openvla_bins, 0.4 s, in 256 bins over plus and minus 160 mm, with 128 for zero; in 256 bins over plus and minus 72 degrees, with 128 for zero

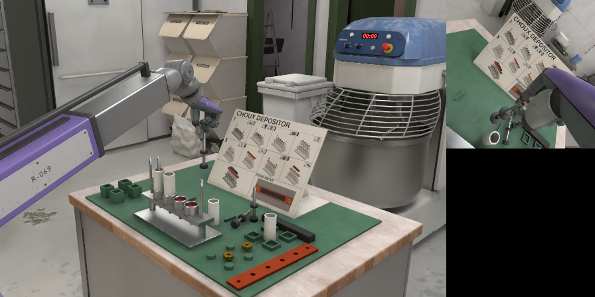R -58 -40 1383, 0 96 29, 66 -22 72, 0, tips 15 41 122, 16 61 122, 7 33 71, -8 28 64, -17 31 56. Base. Camera 1550, 0 -95 -30

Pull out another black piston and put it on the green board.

179 157 163 128 121 126 0 128 128 128 128 128 128 128 128 128 128 128 128 128 128 128 128 128 128
